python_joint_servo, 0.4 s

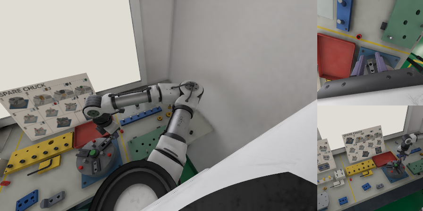R joints 56 93 -89 135 93 -89 139, 573 67 949, 0 0 -100, -86 -50 0, 30. Torso joints 677. Base. Head -26 49. Camera 241 -34 1466, 60 -29 -75, -44 -90 0
arm.servo_j([0.984, 1.628, -1.547, 2.360, 1.627, -1.547, 2.421])
arm.gripper.move(0.030)
torso.move(0.677)
base.move(0.000, 0.000, 0.000)
head.move(-0.450, 0.849)

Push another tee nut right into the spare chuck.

arm.servo_j([1.014, 1.624, -1.548, 2.412, 1.623, -1.547, 2.441])
